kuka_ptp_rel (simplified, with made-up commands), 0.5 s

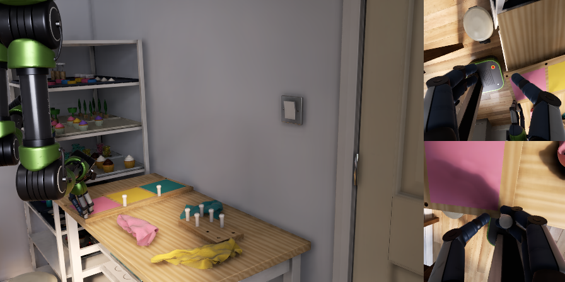R joints -55 -12 100 35 -50 111, 278 137 822, 21 19 -96, 27 -95 -13, 13, tips 0 -16 145, 12 18 147, -12 8 144. L joints 65 -22 134 -139 104 -72, 240 401 961, 0 0 -100, 94 -35 0, 60, tips 0 39 145, 12 -38 146, -12 -37 146. Torso joints 710. Base. Camera -204 -1303 1383, 59 78 -21, 80 -60 -3

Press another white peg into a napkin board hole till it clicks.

R: PTP_REL {A1 -0.03, A2 -0.01, A3 -0.45, A4 0.24, A5 0.40, A6 -0.33}
R: GRIP(46.6)
R: SET_thumb({thumb_x 0.0, thumb_y -5.9, thumb_z 0.0})
R: SET_index({index_x 0.0, index_y 1.4, index_z -1.9})
R: SET_middle({middle_x 0.0, middle_y 19.2, middle_z -3.2})
L: PTP_REL {A1 -0.09, A2 -0.03, A3 0.06, A4 -0.04, A5 -0.04, A6 0.07}
L: GRIP(59.9)
